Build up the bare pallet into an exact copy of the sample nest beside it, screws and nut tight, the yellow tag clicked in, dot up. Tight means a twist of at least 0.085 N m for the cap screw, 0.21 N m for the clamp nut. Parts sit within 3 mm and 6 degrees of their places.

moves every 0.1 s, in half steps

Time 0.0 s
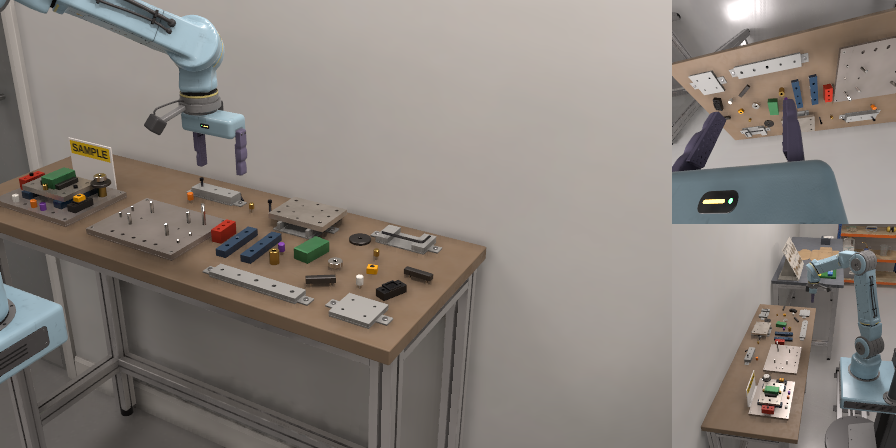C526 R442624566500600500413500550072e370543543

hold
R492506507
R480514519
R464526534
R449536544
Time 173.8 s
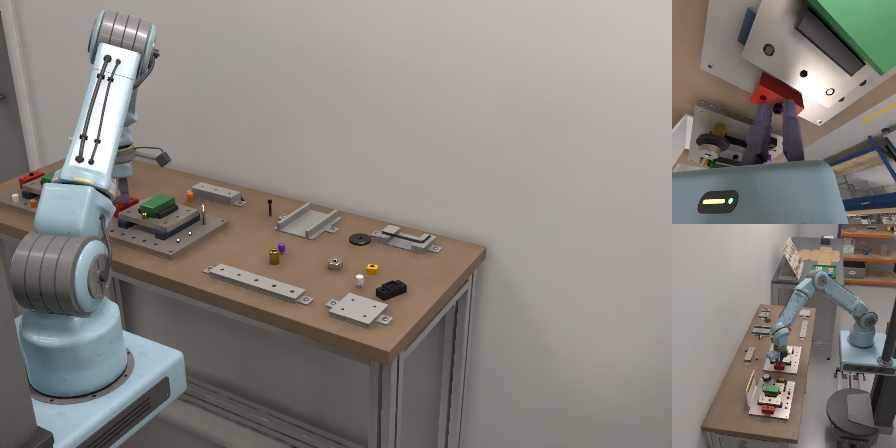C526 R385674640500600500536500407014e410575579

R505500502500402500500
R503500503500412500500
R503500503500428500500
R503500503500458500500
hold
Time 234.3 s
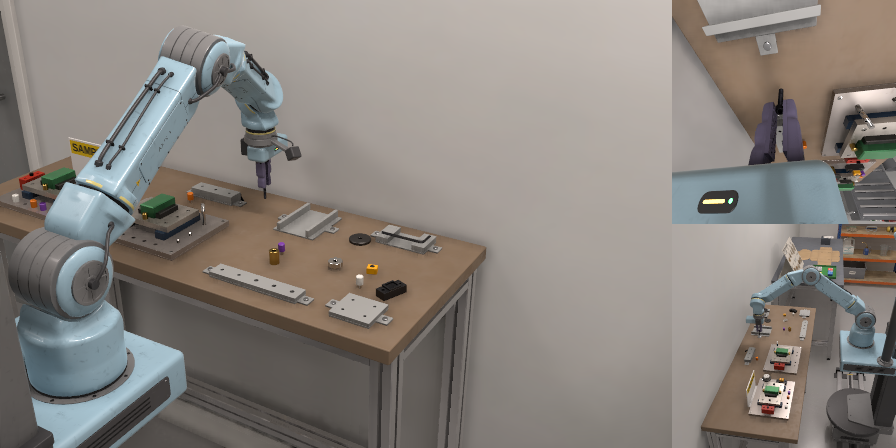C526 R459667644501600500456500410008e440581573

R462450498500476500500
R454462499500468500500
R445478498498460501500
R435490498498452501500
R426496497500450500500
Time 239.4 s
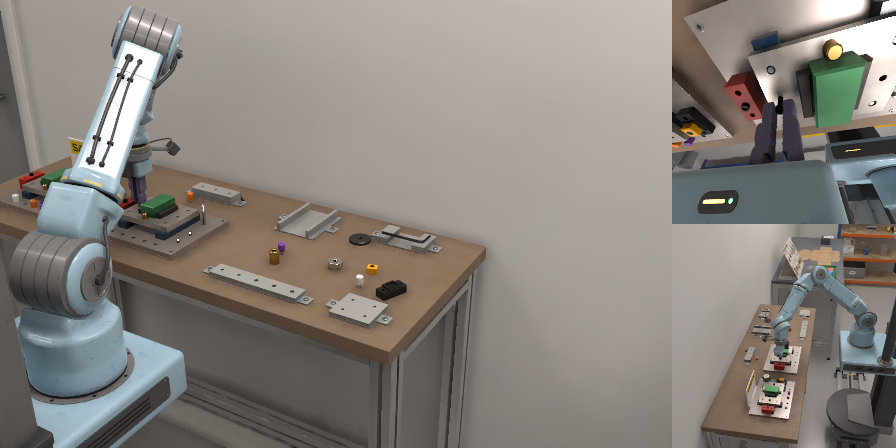C526 R394672635500600500585500447008e421573574

R500514500
R500512500
R500510500
R500508500
hold
hold
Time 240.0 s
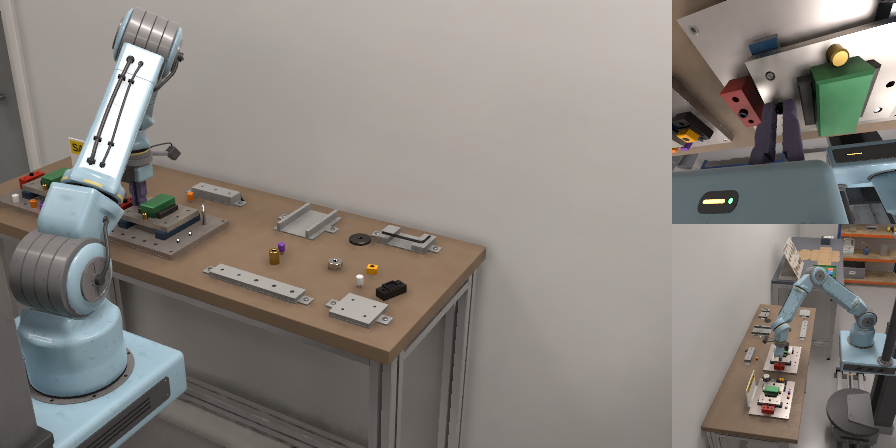C526 R394675635500600500585500447008e421575576

hold
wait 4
R499504498500530500500
R499504496500562500500
R497504497500584500500
R497504497500598500500
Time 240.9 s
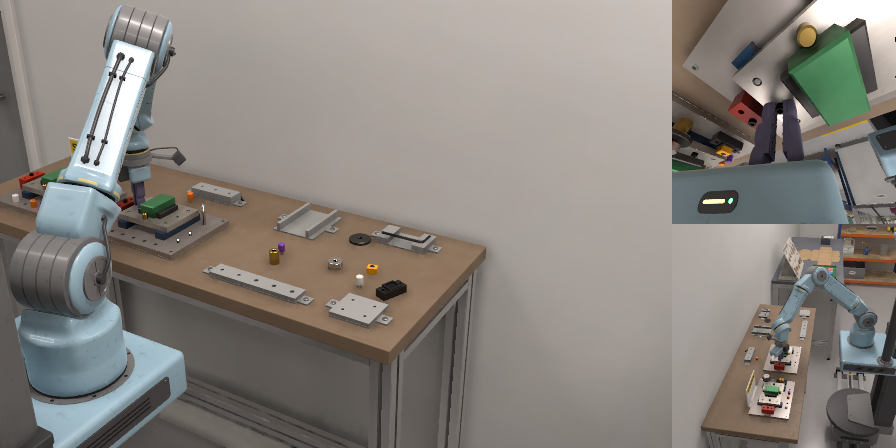C526 R393675635500600501549501413008e417573575

R497506497500602500500
R495504498498602501500
R495504498498604501500
R496504500500606500500
R496504500497604499500
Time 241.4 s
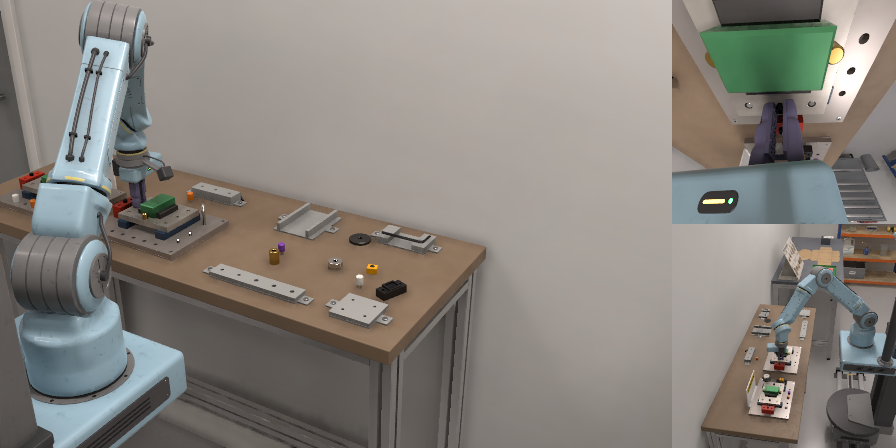C526 R393675635500600501465501406008e408570574

R496504501498602501500
R496504501500604500500
R496504501500604500500
R497504503498604501500
R497504503498604501500
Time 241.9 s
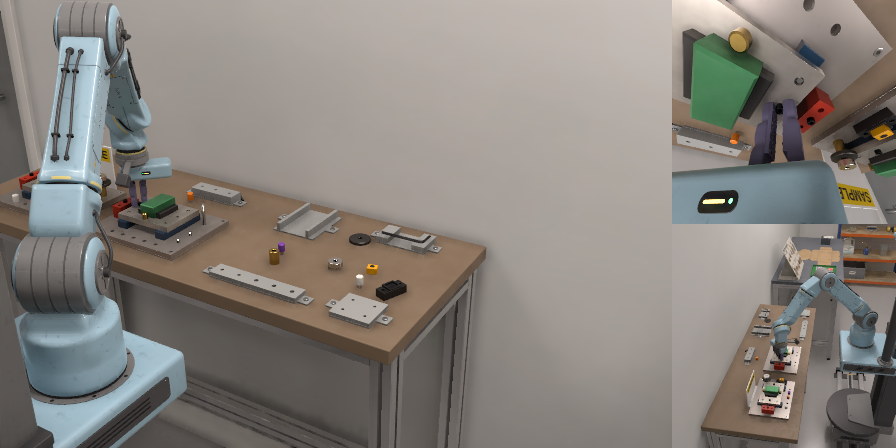C526 R392675635500600500403500476008e398570574

R497504503498604501500
R499504503498604501500
R500504504500604500500
R501502504500606500500
R501502504498604501500
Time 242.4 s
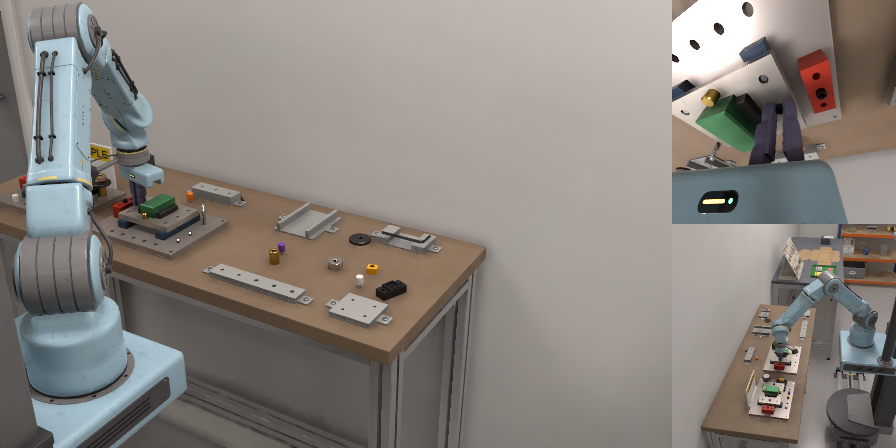C526 R392675636500600500432500574008e388571574

R503502501500604500500
R503502501500604500500e453510501
R503502501500604500500
R503502501500604500500
R503502501501604502500
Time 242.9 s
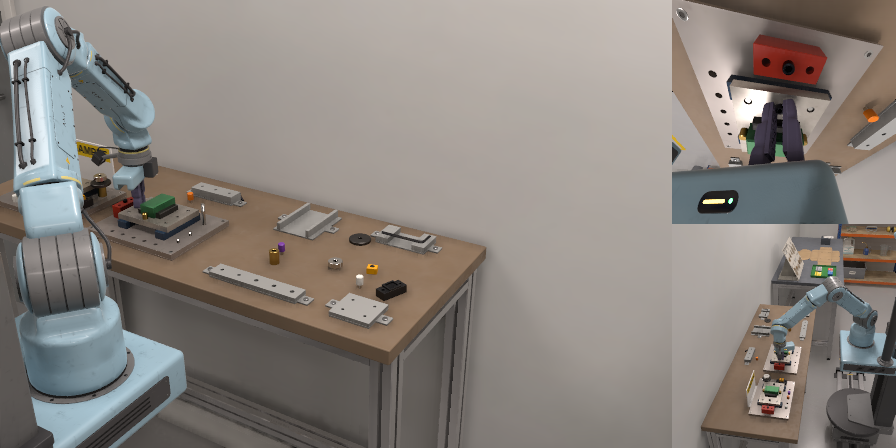C526 R393675637500600500523500597008e376573575

R503502501501602502500
R502502499500604500500
R502502499500604500500
R501502497500604500500
R501502497500606500500
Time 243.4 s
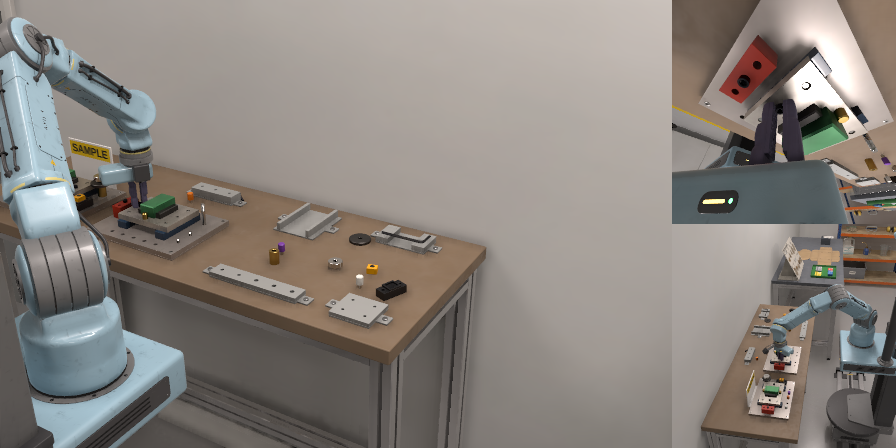C526 R394675636500600500594500535008e365578575

R501502497502602499500
R501502497502590499500
R499502498500574500500
R499502498500542500500
R500502500
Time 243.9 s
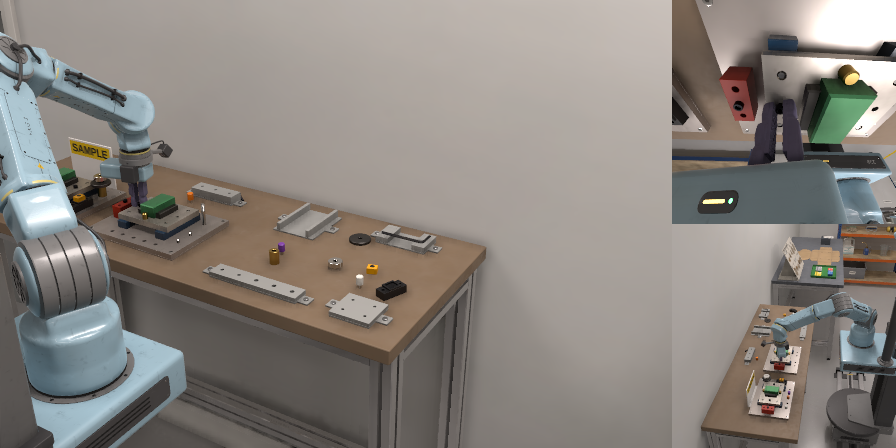C526 R394675635500600500596500473008e356584575

R500502500500502500500
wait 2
R502500499500500500514
R502498499500500500504
R504498499
R504498499500494500500
R504498500500470500500
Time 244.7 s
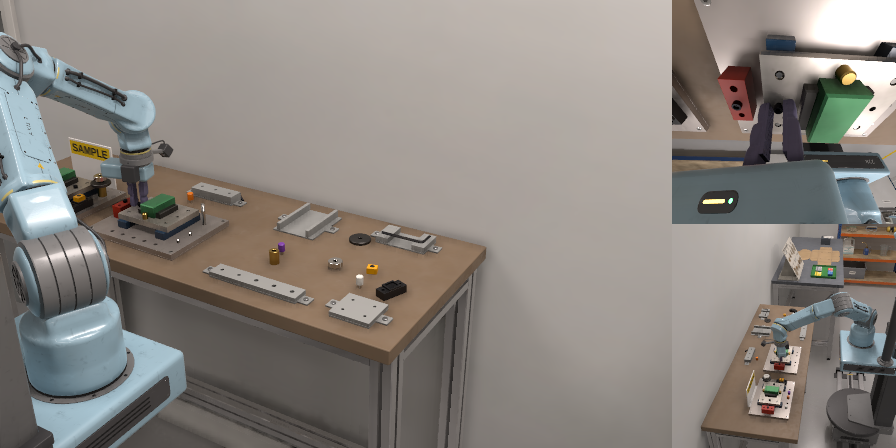C526 R394675635500600500597500474012e356584575

R501500504500440500500
R500500506500418500500
R500500504500404500500
R498500505500398500500
R496498506500398500500
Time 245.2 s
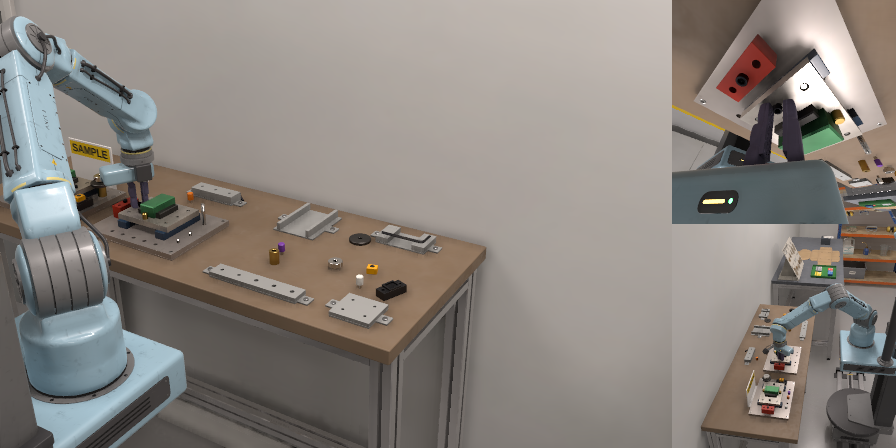C526 R394675636500600500582500557012e366578575

R495498504500398500500
R497500503500396500500
R497500503500398500500
R494500502500398500500
R492500501500396500500
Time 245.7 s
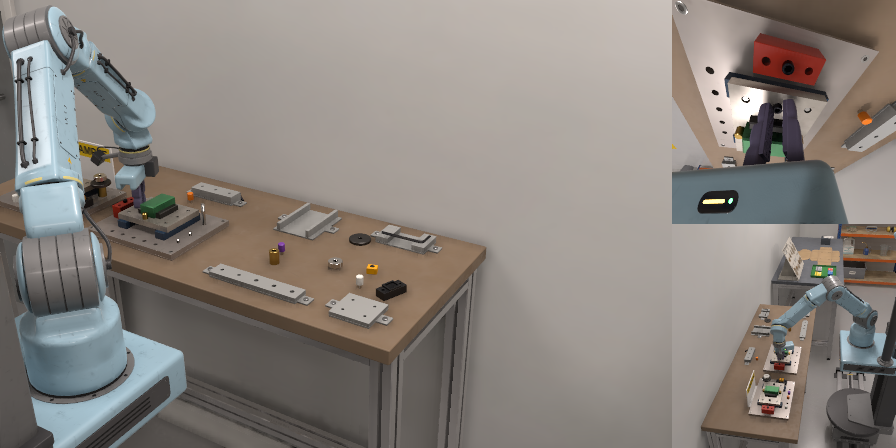C526 R393675637500600500499500600012e378573575

R493502498498398501500
R495500498498400501500
R494500496500398500500
R496500495500396500500
R496500495500398500500
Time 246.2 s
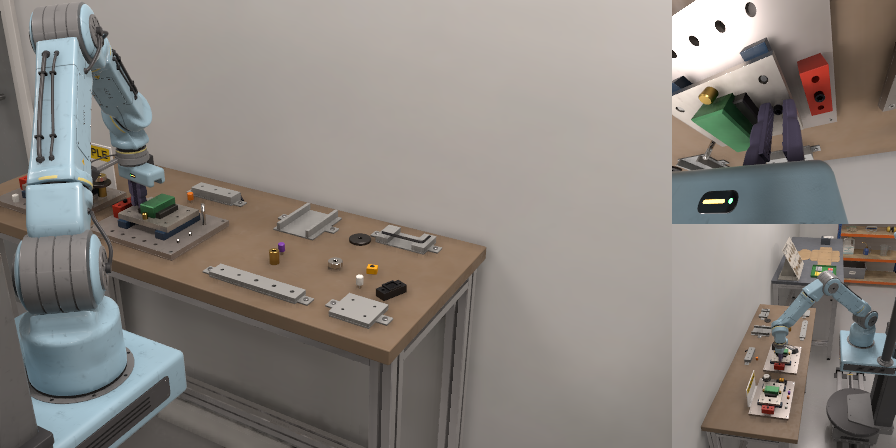C526 R392675636500600499416500555012e388571575

R498500494500400500500
R498500494500398500500
R500500496500398500500
R500498494500398500500
R502500493500398500500
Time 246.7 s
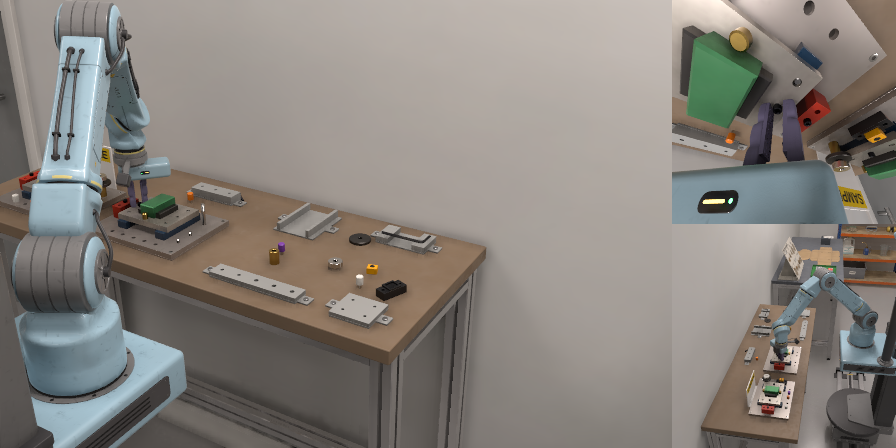C526 R391675635500600499407500462012e398570575

R502500495500396500500
R505502496501398502500
R505500496501400502500
R506500498500398500500
R506500498500396500500
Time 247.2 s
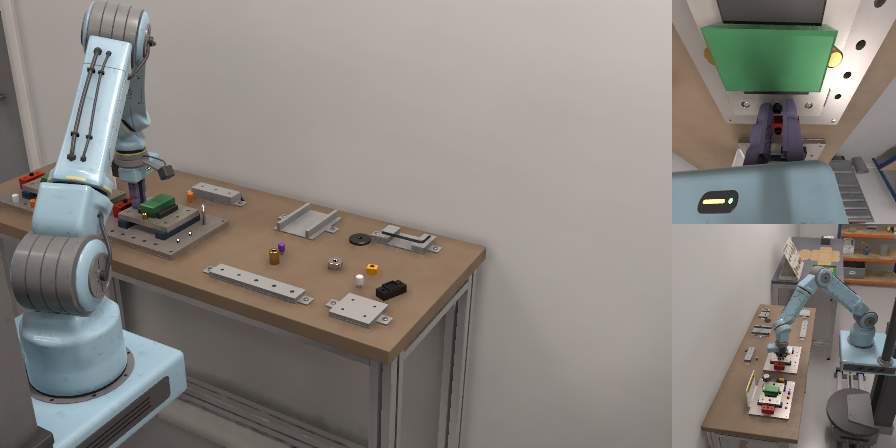C526 R392675634500600500480500402012e409570575

R506500500500398500500
R506500500500398500500e530508501
R505500502500398500500
R505500502500400500500
R506502504501412502500
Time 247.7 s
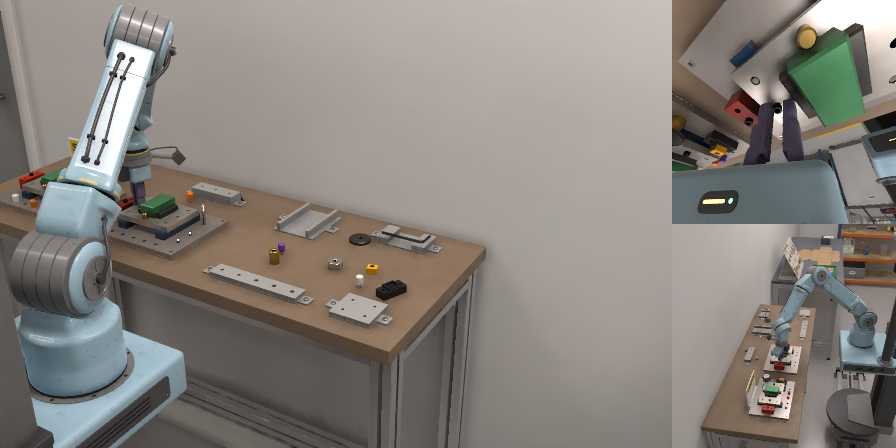C526 R394675634501600500568500427012e418573575

R503502503501426502500
R503500501500458500500
R500500500500486500500
hold
hold
hold
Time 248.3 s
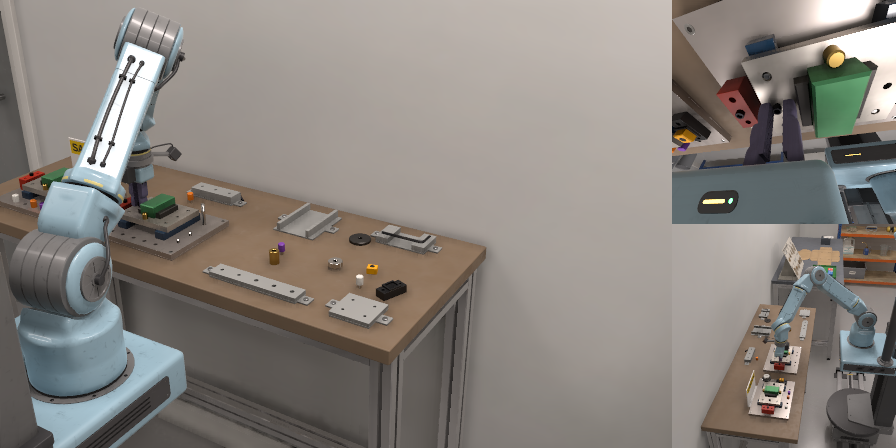C526 R394675635500600501585500447012e422574575

hold
hold
R499498503
R495496504500500500488
hold
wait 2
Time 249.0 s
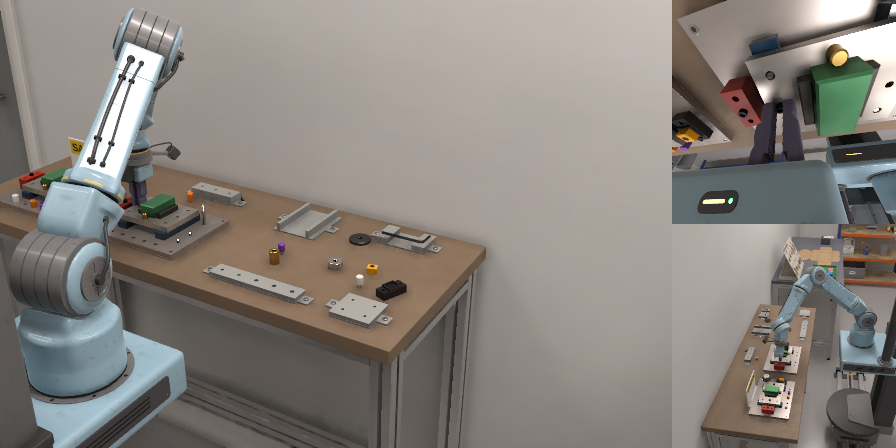C526 R394674635500600501585500447008e421574575

hold
hold
hold
hold
R500500500500506500500
R499500498500530500500
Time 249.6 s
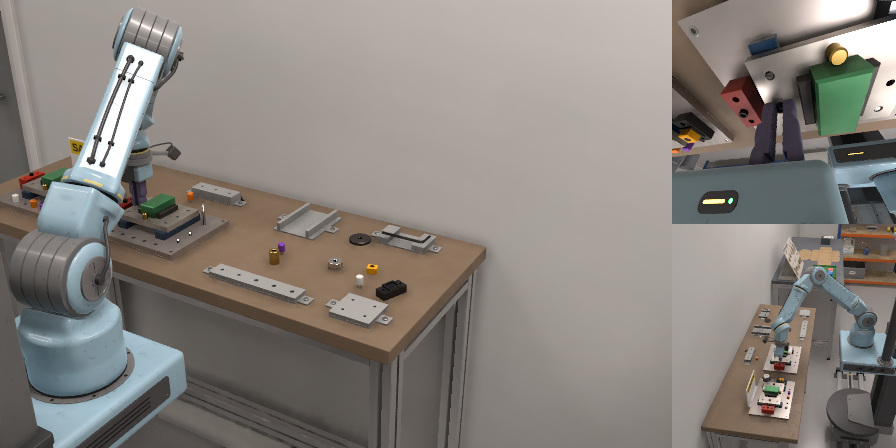C526 R394675635500600501582500443008e421574576

R497500499500560500500
R497500497500584500500
R495500498500596500500
R495500498500602500500
R496498500500602500500
